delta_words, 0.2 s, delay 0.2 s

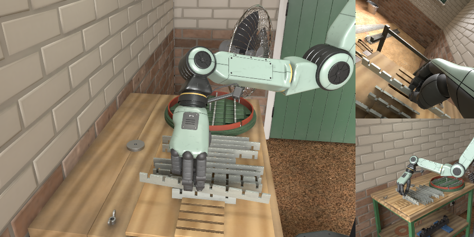R 37 446 588, -1 100 0, -17 0 -98, 0, tips 19 49 147, 30 67 149, 7 67 149, -13 51 67. Base. Camera 514, 0 44 90, 100 1 0

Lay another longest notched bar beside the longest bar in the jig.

R right 10 up 27 away 72 tipnear 1 cw 13 tipright 2t503525489i498487495m500488494r500499500 B500500500
